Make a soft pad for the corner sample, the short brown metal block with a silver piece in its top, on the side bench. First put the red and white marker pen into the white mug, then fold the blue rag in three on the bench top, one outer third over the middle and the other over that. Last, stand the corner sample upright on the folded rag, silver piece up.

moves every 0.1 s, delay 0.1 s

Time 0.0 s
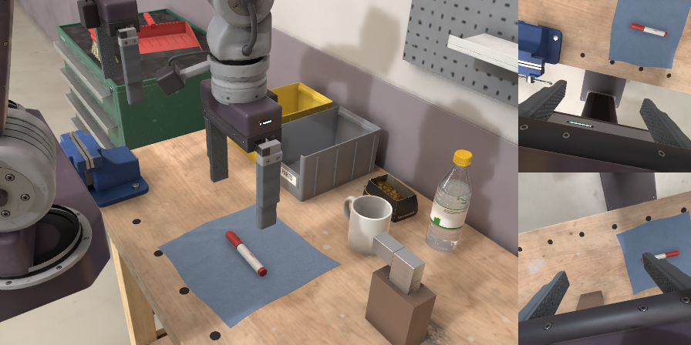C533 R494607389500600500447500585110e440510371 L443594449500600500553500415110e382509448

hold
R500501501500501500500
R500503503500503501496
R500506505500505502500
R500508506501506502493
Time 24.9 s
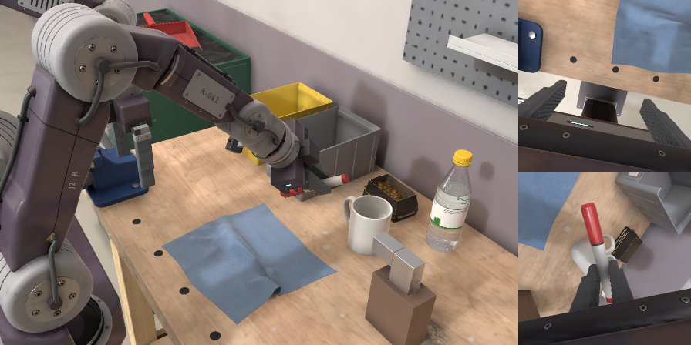C533 R532641446555572543500449586016e452555385 L443634449500600500553500415110e382549448

R521491505496490484500
R521491505496491484500
R521491505495492484500
R521492505495492484500
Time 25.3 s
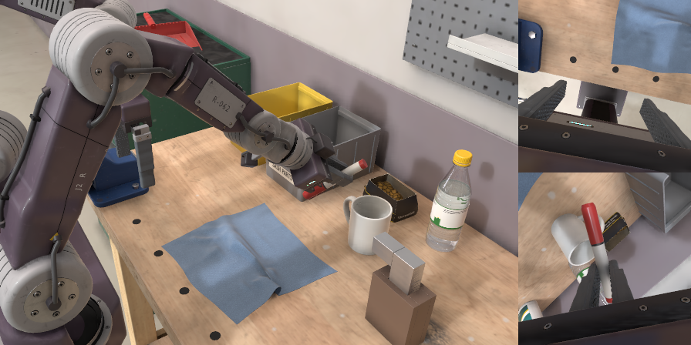C533 R541637449564561547476458587016e456557387 L443634449500600500553500415110e382549448

R521492506495492483500
R520493507494493483500
R520493506494494484500
R519494505494495485500
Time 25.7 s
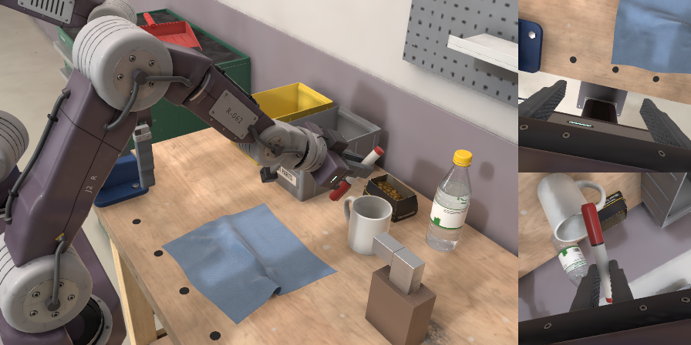C533 R550634452572549550457474587016e461560390 L443634449500600500553500415110e382549448

R517495505495495486500
R514496504495496488500
R512497503496497490500
R510497503496498491500
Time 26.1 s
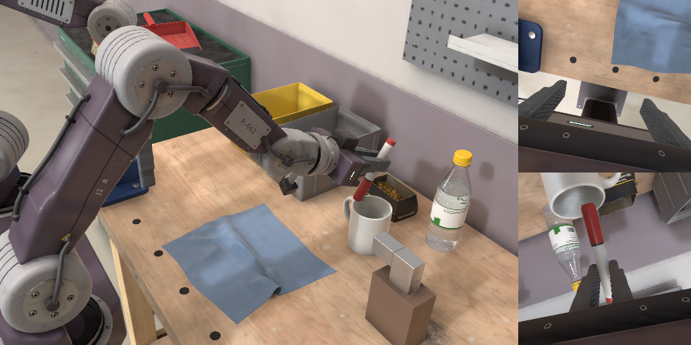C533 R558633454577539552448490585016e466563392 L443634449500600500553500415110e382549448

R508497503497498492500
R505498502498498494500
R503498501498499496500
R502498500499500498500
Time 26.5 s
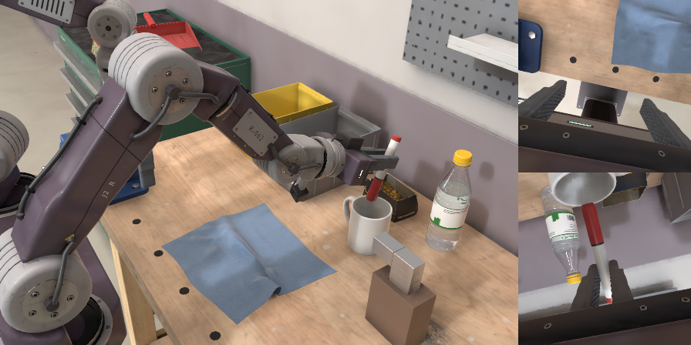C533 R561632455579533552445499583016e469566394 L443634449500600500553500415110e382549448

hold
R499499500
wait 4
R498498500
hold
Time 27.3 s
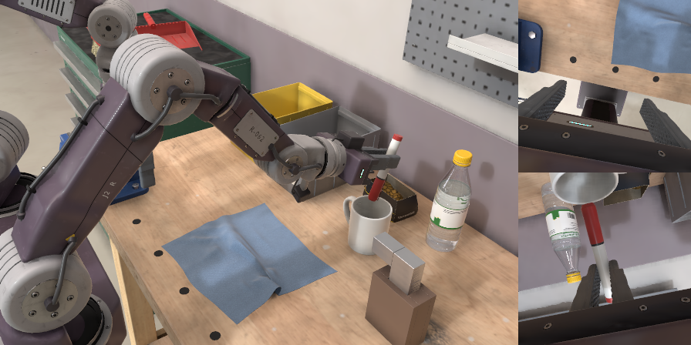C533 R562632455579532552445500583016e469566394 L443634449500600500553500415110e382549448

hold
hold
R499503499
R499507499
R498512498
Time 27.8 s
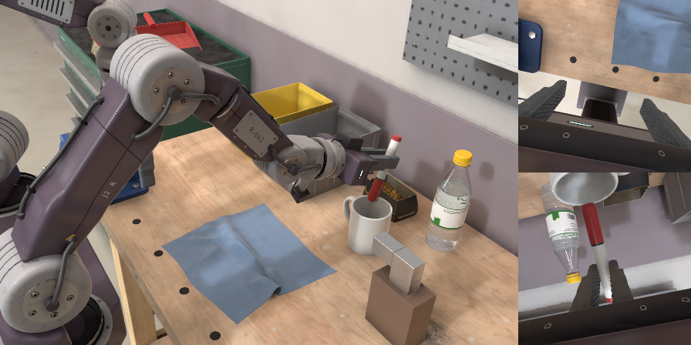C533 R561633455579532552445500583016e469566394 L443634449500600500553500415110e382549448

R498515498
R498518498
R498519498
R497519498
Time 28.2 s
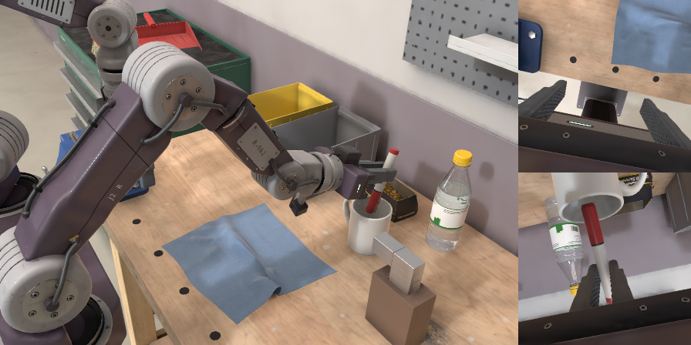C533 R561640455579532552445500583016e472569396 L443634449500600500553500415110e382549448

R497519498
R496520497
R496520497
R497518498
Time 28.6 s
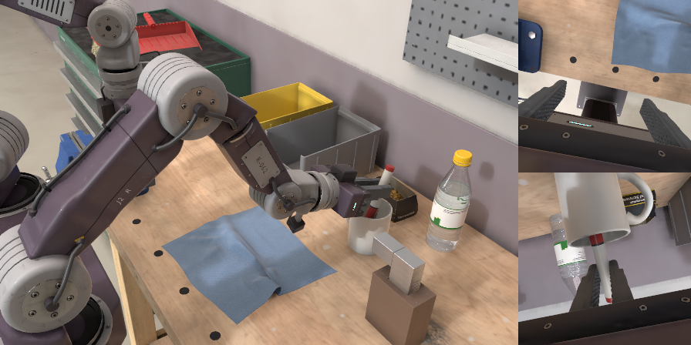C533 R560649454579532552445500583016e475574398 L443634449500600500553500415110e382549448

R498516498
R498513499
R498509499
hold
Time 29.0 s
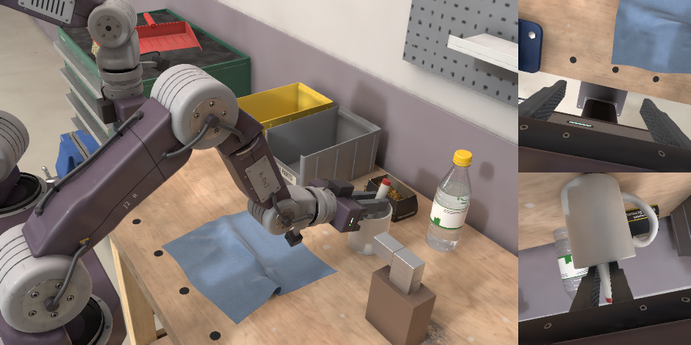C533 R560656453579532552445500583016e478578400 L443634449500600500553500415110e382549448

hold
R498499500
hold
R499499500500500500512
hold
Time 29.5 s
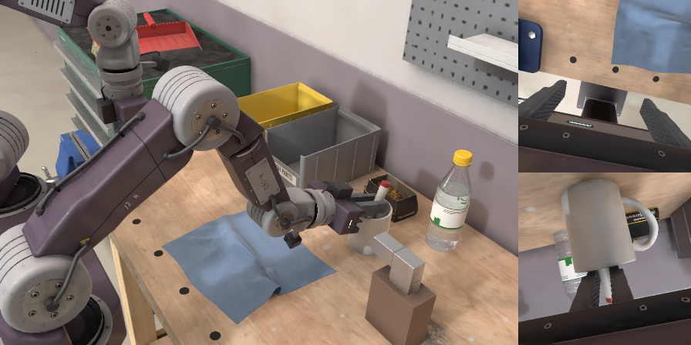C533 R559656453579532552445500583016e479579400 L443634449500600500553500415110e382549448

hold
hold
R498498499
R495495497
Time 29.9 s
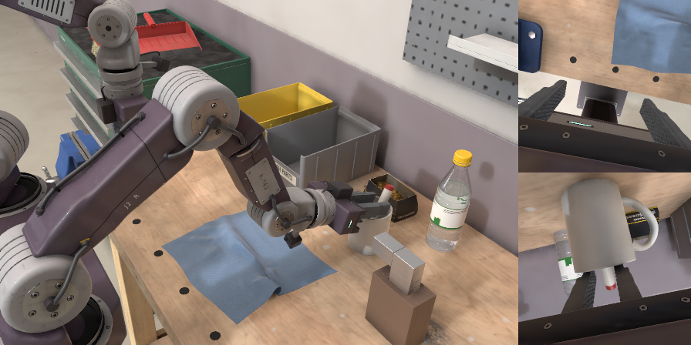C533 R559656453579532552445500583028e479579400 L443634449500600500553500415110e382549448

R492492495
R488488492
R485486491
R484485491
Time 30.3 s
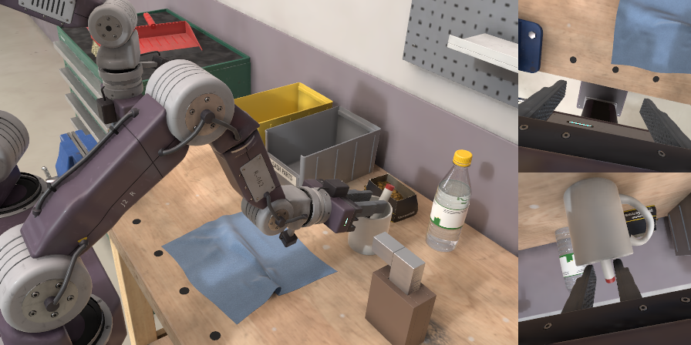C533 R556653451579532552445500583028e477575399 L443634449500600500553500415110e382549448

R485485491
R488488492
R490491494
R494495497
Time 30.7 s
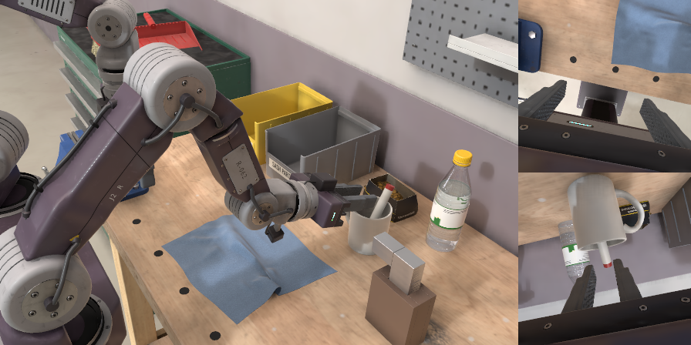C533 R550648447579532552445500583028e472569396 L443634449500600500553500415110e382549448

hold
hold
hold
hold
R497499498498499500500 L500501500500501500500
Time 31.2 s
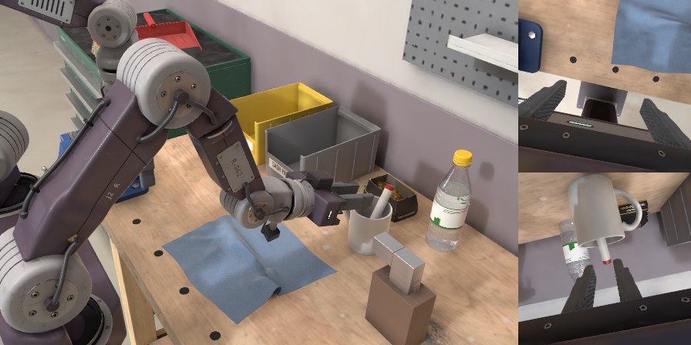C533 R549647447579532552445500583028e471568395 L443634449500600500553500415110e382549448

R494499496496498500500 L500502499500503500496
R491500494494498500500 L501503499500505500500
R489500493493498501500 L501505499500506500496
R487501492491497501500 L502507499500507500500
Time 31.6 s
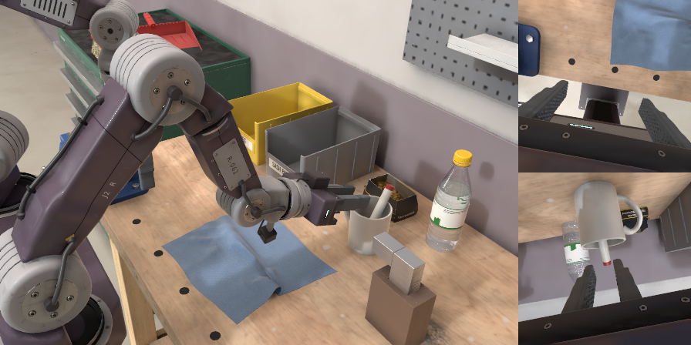C533 R546647445578536552443506582028e469566394 L444635449500600500549500413103e383549448

R485501490489496501500 L503508499500508500495
R482502488486495502500 L503509499500510500500
R479502487485494502500 L504510499500512499494
R478502487484493502500 L504511498500513499500
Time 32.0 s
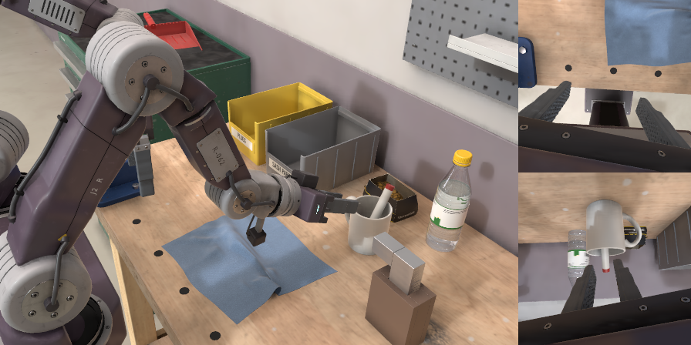C533 R540648440573547549437518576028e464561390 L446639449500600500536500407092e386550448

R477503486483492502500 L505511498500513500494
R478504486483492503500 L505511499500513500500
R479504487484491503500 L505511500500513499495
R479504487484491504500 L504511499500514499500
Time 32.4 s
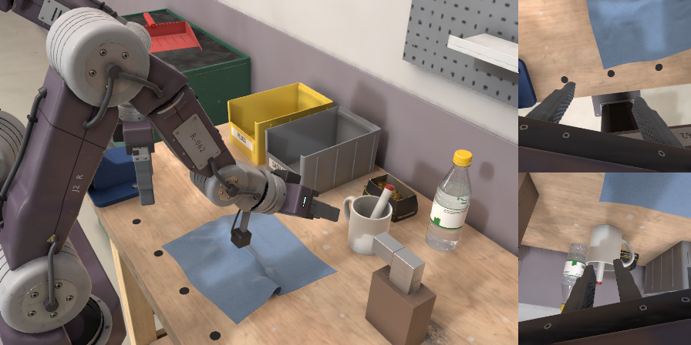C533 R530649435566560544428533561028e456556385 L448645448500600500517500402081e390550448

R478503486484490504500 L504511499500514500494
R479503486484490504500 L505511499500513500500
R480504487485489504500 L505511499500513500494
R480505488486489504500 L505511498500513499500
